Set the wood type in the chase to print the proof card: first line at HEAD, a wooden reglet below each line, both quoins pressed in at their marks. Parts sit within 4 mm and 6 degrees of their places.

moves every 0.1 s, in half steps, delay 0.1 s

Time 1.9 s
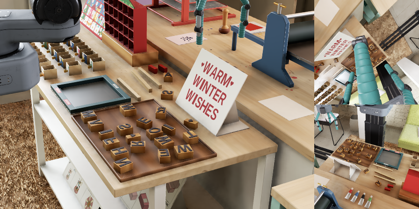C526 R537610566499600500546500411128e483522548

hold
R500504500
R500514500e500514500
R500526500e500528500
R500536500e500538500
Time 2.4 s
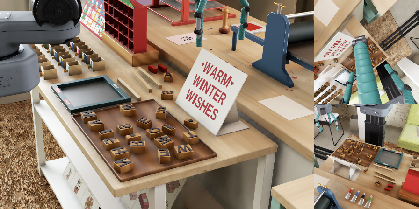C526 R537614566499600500546500411128e483525548

R500546500e500540500
R500552500e502542500
R500548500e502542500
R500540500e500540500
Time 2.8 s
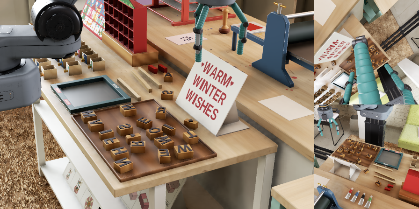C526 R537624566499600500546500411128e484534548

R500538500e498540500
R500540500e500540500
R500538500e500540500
R500540500e500540500
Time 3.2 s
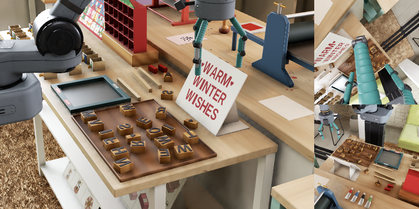C526 R537634566499600500546500411128e483543548

R500540500e500540500
R500538500e500540500
R500540500e500542500
R500540500e500542500
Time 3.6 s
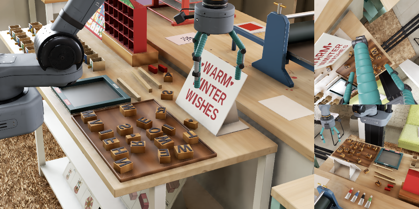C526 R537641566499600500546500411128e483552548

R500540500e500542500
R500534500e498540500
R500524500e498534500
hold
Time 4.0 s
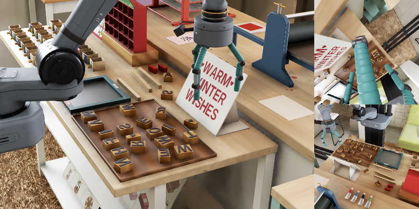C526 R537649566499600500546500411128e483560548

hold
hold
hold
hold
R500500502500496500500
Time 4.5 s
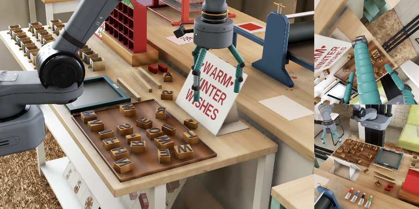C526 R537649566499600500546500411128e483560548

R497498506500490500460
R493496511502474502460
R488496519504456502460
R483498529506434505460
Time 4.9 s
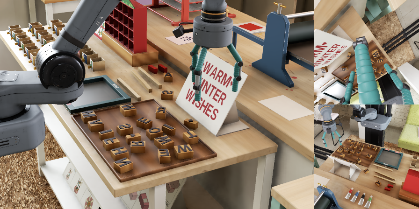C526 R536648568498600500558501419116e483560549

R478500538505418507460
R480508542505410509460
R480518542503406508464
R480538542501404508500
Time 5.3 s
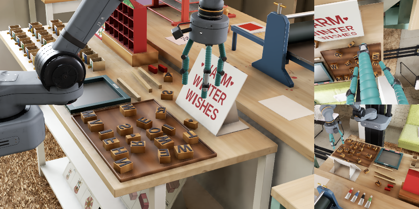C526 R531650577491600501597509478076e485563553

R480554544501402510500
R482568545499404510500
R484576545497406508500
R486578541495414506500
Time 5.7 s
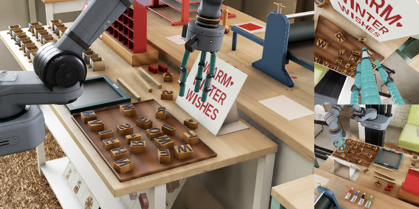C526 R527662585486599493590516541058e490571564

R489574535495426506500
R492562525498448504500
R495546514498470502500
R497528506500486500500
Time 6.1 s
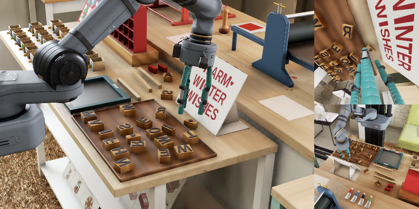C526 R525678592487598483558522579058e492579573

R500512502
R500504500
R500502500
hold
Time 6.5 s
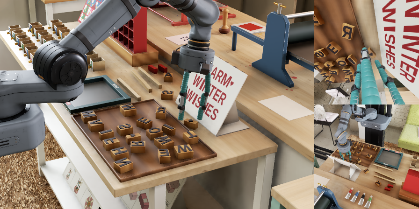C526 R525679592488598483556521580058e492580574

hold
hold
R502502498
R506504499
R504510498
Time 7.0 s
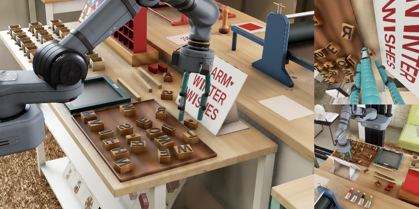C526 R525680592488598483556521580058e492580573

R500514500
R500516500
R502516500
R500512500
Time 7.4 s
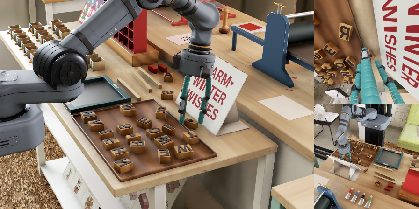C526 R525684592488598483556521580058e493582574

R500506500500500500487
hold
hold
hold
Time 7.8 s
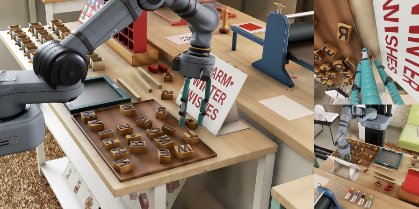C526 R525684592488598483556521580048e493583574

hold
hold
R500498500500500498494
R500490500
R498480498
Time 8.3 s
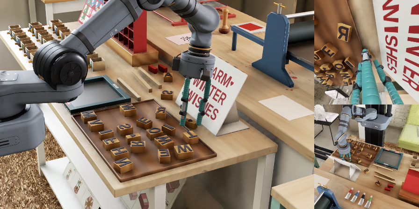C526 R525683592489598483557520580047e493582574

R496466498500508502500
R490456497500518502505
R476454494500540500500
R463458491500564500500
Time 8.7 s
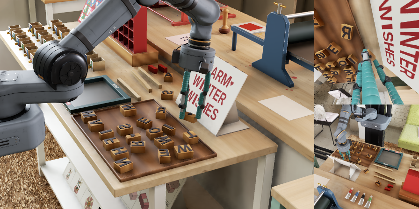C526 R524676592487598485565520574047e490576571

R453472486500584502500
R445488483502598504500
R443496485502604504500
R443498485502608502500
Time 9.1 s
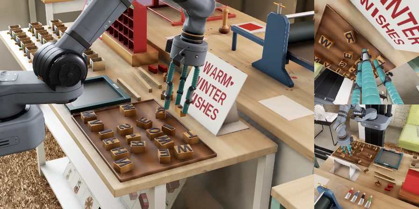C526 R513671589480598497596520517047e485567562

R443498485500608502500
R445498483500606502500
R451500484500598502500
R457500486502588502500
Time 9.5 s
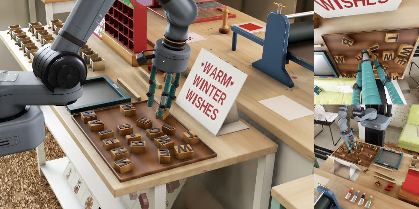C526 R499671585485598514574520435047e475557552

R467502489500566502500
R479504492500542502500e480490482
R490504497500522502500
R496504498
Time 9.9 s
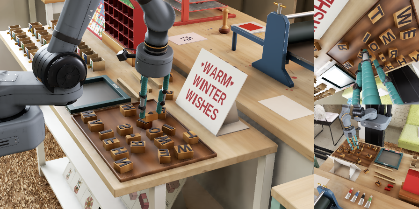C526 R494671583491598518546521414047e469554548

hold
R500500500500500500500
hold
R500500500
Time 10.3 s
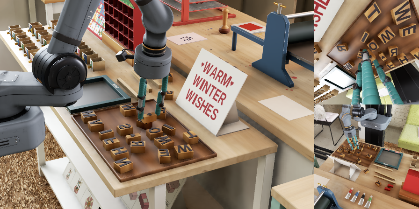C526 R494672583491598519545521413047e469554548

hold
B500501500
B500508500
B500519500
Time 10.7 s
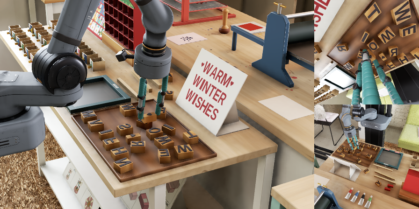C526 R494672584490598519545521413047e469554549

B500532500
B500544500
B500553500
B500559500
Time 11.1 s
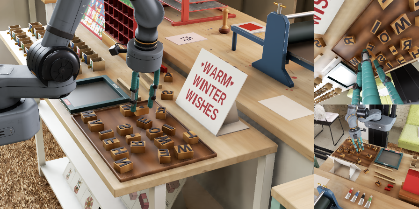C526 R486672600490598519545521413047e461554565

B500562500
B500562499
B500560499
B500555500
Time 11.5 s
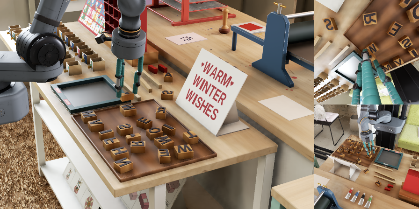C526 R473672624491598518545521413047e448554589

B500547500
B500537500
B500526500
B500513500
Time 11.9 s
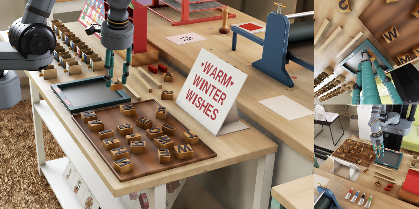C526 R465672640491598518545520413047e440554605

hold
hold
hold
hold
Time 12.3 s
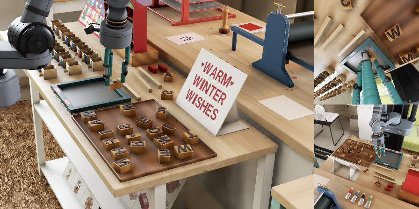C526 R465672640490598519545521413047e440554605

hold
hold
hold
R500502500496500500500
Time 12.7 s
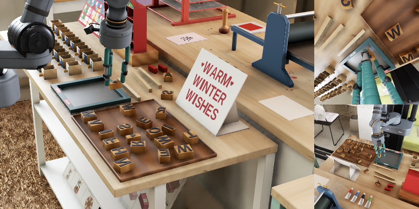C526 R465672640491598519545521413047e440554605

R502506502494498497500
R502514502
R500522500498500500500
R498528500
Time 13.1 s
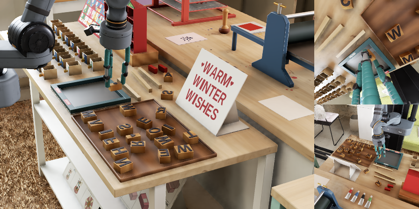C526 R465675640491598516546518413047e442555608

R500530500
R500528500
R500524500
R502516498
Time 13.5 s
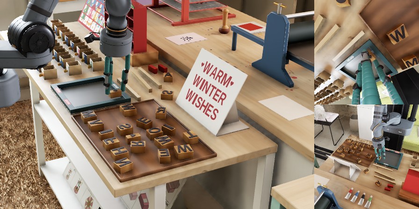C526 R465681640491598516545518413047e446558611

R502508496
R502504496
R500502496
R500502498
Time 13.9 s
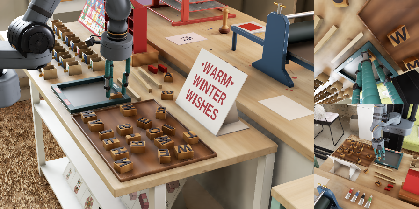C526 R465682639491598516545518413047e447559611

R500504500
hold
R500500500
hold
hold
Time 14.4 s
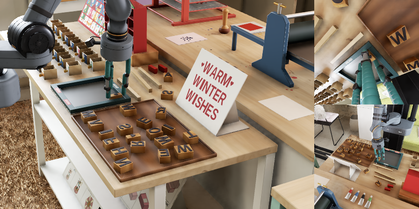C526 R465683639491598516546518413047e447559611

R500500500500500500515
R500500500500500500506
hold
hold
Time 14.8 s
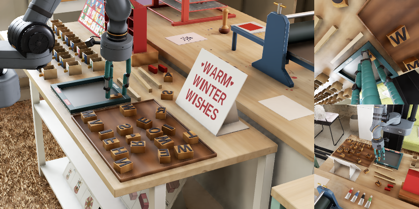C526 R465683639491598516546518413053e447559611

hold
R500494500
R502486496
R510478479502502500500
R522476458502504500505
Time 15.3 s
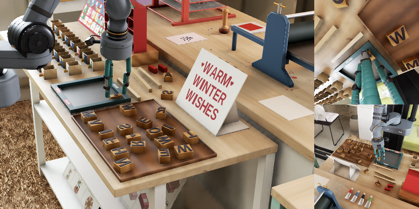C526 R466681639491598516546518413053e445558608

R532480435502504500500
R539486421502504502500
R539496421502504502500
R532504433502504500500
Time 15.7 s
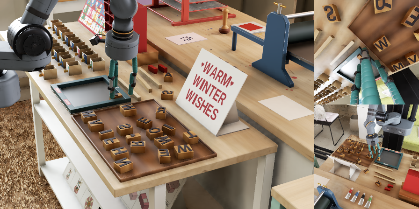C526 R473676624491598518542520412058e448557596

R520506460
R507504485500502500500
R502504498
hold
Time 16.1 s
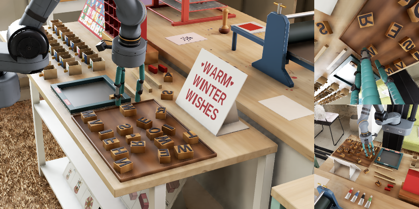C526 R477678617491598519541521411058e450558592

hold
hold
R500502502500498500500
R500506504
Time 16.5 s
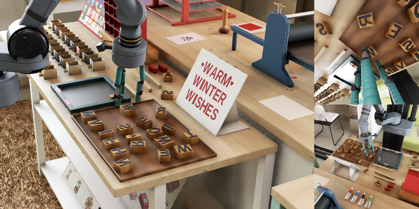C526 R477678617491598519541521411058e450558592

R500512502
R500516500
R500516500
R500516500
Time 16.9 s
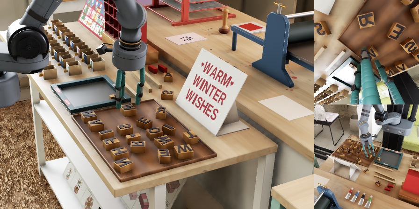C526 R477681617491598519541521411058e452560593

R500512500
R500506500500500500487
R500502500
hold
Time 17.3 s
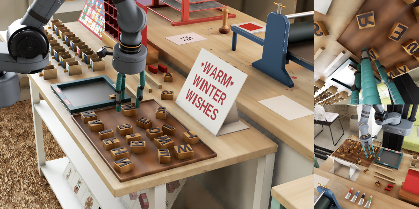C526 R477683617491598519541521411050e453561593

hold
hold
hold
R500498500500500500494
R500490500
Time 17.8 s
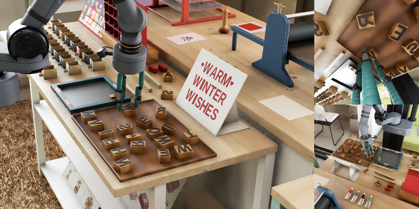C526 R477683617491598519541521411047e453561593

R498482504
R486470527500498500500
R473462554500498500505
R458462585498496500500
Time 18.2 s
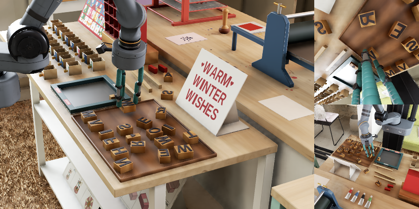C526 R474677623491598519542521412047e447557596

R446470606498496500500
R446488606498496500500
R454504592500496500500
R473510556
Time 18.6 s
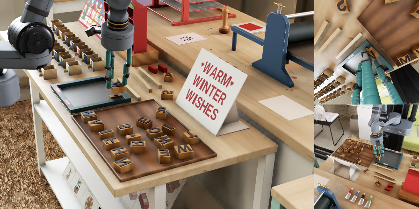C526 R464673642491598517545519413047e440555610

R490510521
R498506504
hold
hold
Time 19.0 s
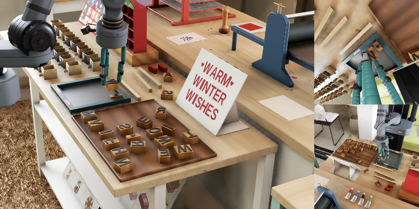C526 R461675647491598518545520413047e440555612

R502502498500500502500
R502504496502500504500
R502510496
R500516498
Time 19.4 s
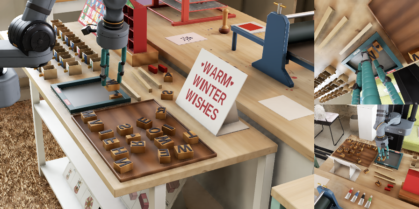C526 R462676647489598518545521413047e442556612

R500520500
R500522500
R500522500
R500518500
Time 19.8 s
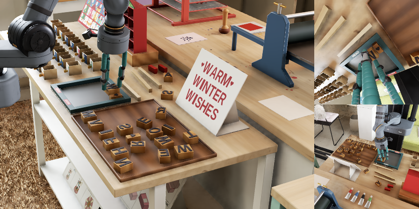C526 R462680647489598518545521413047e445559614

R500512498
R500506498
R502502496
R502502496
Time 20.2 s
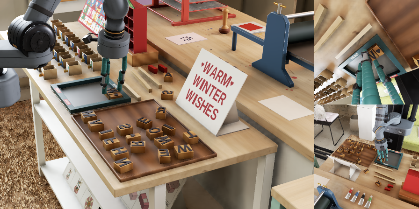C526 R462682647489598518545521413047e446559615

R502502496
R500504498
hold
hold
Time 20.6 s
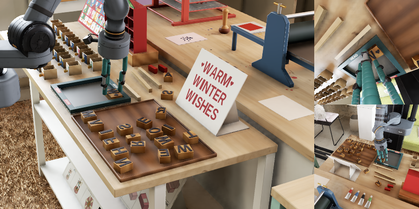C526 R462683646490598519545521413047e446560614

R500502500500500502514
R500502500500500502506
hold
hold
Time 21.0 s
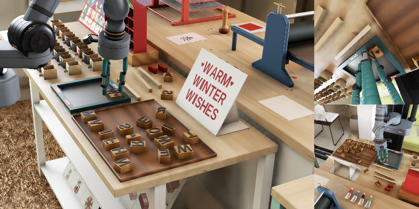C526 R462683646489598518545521413053e446560614

hold
R500494500
R502484502500502500500
R507476507500510500500
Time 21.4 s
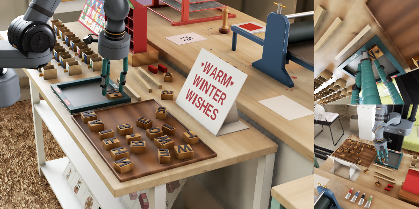C526 R462682646489598519544521413053e445559614

R519472514500522500505
R540478530500542500500
R560486546500566500500
R579494561500586500500
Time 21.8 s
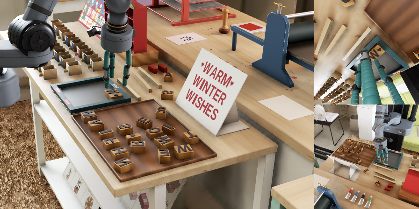C526 R469677651494598521521522405058e444558616

R588498568500598500500
R590500568500602500500
R590500566500602498500
R592500567498604498500
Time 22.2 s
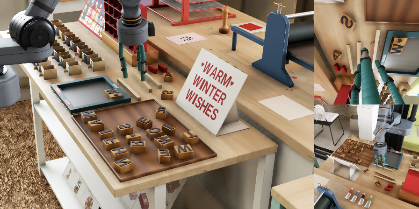C526 R490676667510598518443520420058e448563630

R592500569498606498500
R587500564498600496500
R579500555498590496500
R561504540498566496500
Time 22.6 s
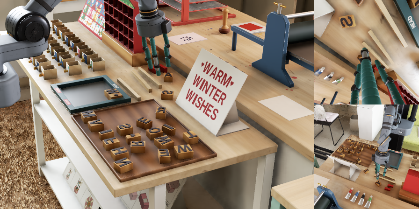C526 R509676681518598505404519480058e452576647

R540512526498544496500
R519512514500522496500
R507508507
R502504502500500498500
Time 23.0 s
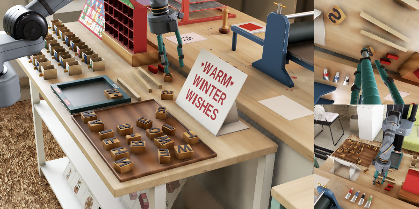C526 R514678684520598500402520501058e455584652

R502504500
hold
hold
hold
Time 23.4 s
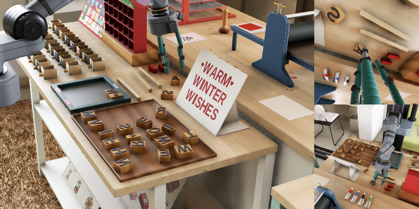C526 R514679684521598500402521501058e455584652

R502496496
R505492492500502500500
R511490485
R514490479
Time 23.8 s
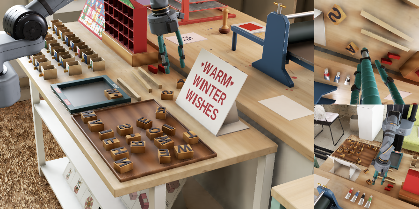C526 R516677683521598500402521501058e455584651

R514500479
R511508485
R507510493
R502508496
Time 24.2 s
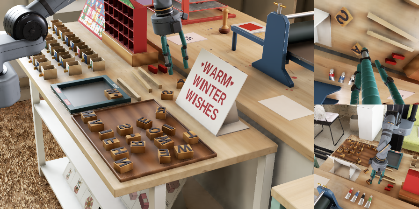C526 R518678679521598500402521501058e457584649

hold
R500502500
hold
hold
